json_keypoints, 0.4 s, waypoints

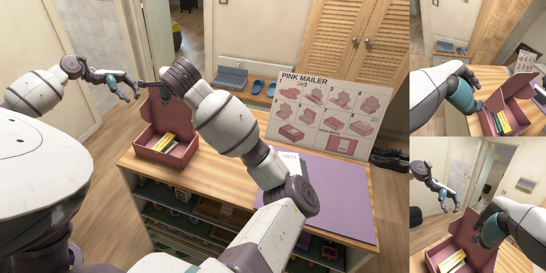R 685 149 1173, 15 34 -93, 86 42 29, 11, tips 22 38 153, 30 68 155, 6 71 155. L 759 368 1084, -20 -77 -61, -98 17 11, 34, tips 21 -31 153, 30 -85 155, 6 -85 154. Base. Camera 78 -266 1649, 67 29 -68, 38 -93 -3
{"right": {"points": [667.5, 108.0, 1284.7, 672.1, 142.7, 1168.8, 698.5, 155.8, 1177.9], "thumb": [21.7, 38.2, 153.1], "index": [29.8, 68.2, 155.2], "middle": [5.5, 70.7, 154.6]}, "left": {"points": [783.5, 460.2, 1157.5, 732.9, 372.8, 1087.2, 785.6, 363.8, 1081.0], "thumb": [21.5, -30.9, 153.1], "index": [30.0, -85.0, 154.7], "middle": [5.7, -85.3, 154.3]}, "base": [0.0, 0.0, 0.000]}

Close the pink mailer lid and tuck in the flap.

{"right": {"points": [670.1, 97.0, 1307.8, 690.1, 141.3, 1197.6, 708.7, 144.3, 1204.0], "thumb": [21.2, 46.0, 153.2], "index": [29.8, 64.0, 155.1], "middle": [5.5, 64.1, 154.6]}, "left": {"points": [783.3, 460.2, 1157.7, 732.9, 372.9, 1087.4, 785.3, 364.0, 1081.3], "thumb": [21.3, -30.8, 153.8], "index": [29.7, -85.0, 155.1], "middle": [6.2, -85.5, 154.1]}}
